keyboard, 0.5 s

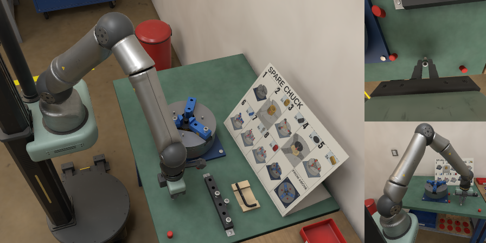R -14 1097 594, 0 100 0, 31 0 -95, 15. Base. Camera 1140, 1 78 63, 100 -1 0

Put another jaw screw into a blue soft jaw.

> a1 r23 w8 x15
